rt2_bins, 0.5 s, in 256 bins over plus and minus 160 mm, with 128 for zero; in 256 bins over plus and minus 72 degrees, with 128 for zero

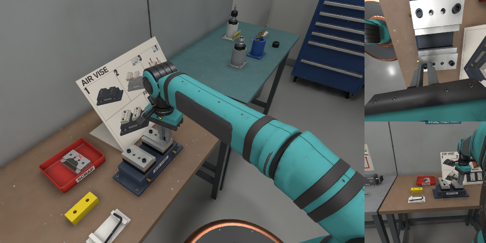R 393 -211 970, 1 0 -100, 99 -13 1, 12. Camera 165 256 1525, 25 -69 -68, -94 -34 0

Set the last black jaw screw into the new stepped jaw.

0 128 127 128 128 127 25 254
